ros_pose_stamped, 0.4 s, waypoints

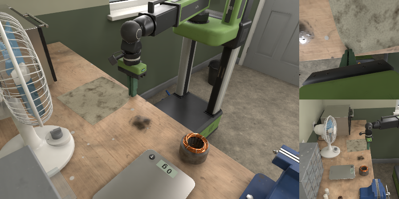R 710 181 13, 0 0 -100, 12 -99 0, 3. Camera 1135 706 498, -56 -56 -61, -72 69 3
pose: {position: {x: 0.7095, y: 0.1808, z: 0.0133}, orientation: {x: -0.998, y: -0.060, z: 0.000, w: 0.002}}
gripper: {position: 0.0026}

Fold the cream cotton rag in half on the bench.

pose: {position: {x: 0.7111, y: 0.1737, z: 0.0193}, orientation: {x: -0.990, y: -0.060, z: 0.009, w: 0.124}}
gripper: {position: 0.0014}
